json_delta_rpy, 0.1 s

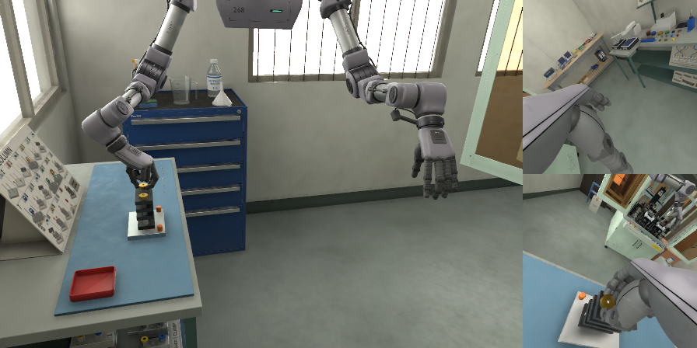R 374 -346 138, -2 -1 -100, -1 100 -1, 18, tips 13 30 123, 22 63 124, 5 63 123, -11 40 63, -27 38 56. L 592 424 269, 0 0 -100, -100 0 0, 96, tips 15 12 123, 26 -105 124, 5 -106 125, -16 -106 122, -40 -102 103. Base. Camera 1528 0 703, -91 2 -41, 0 100 3

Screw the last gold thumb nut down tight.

{"right": {"position": {"x": -0.4, "y": 0.0, "z": -0.3}, "rotation": {"roll": 0.0, "pitch": 0.2, "yaw": -11.4}, "grip": 0.03, "little": {"little_x": -0.1, "little_y": 0.0, "little_z": -1.6}}}
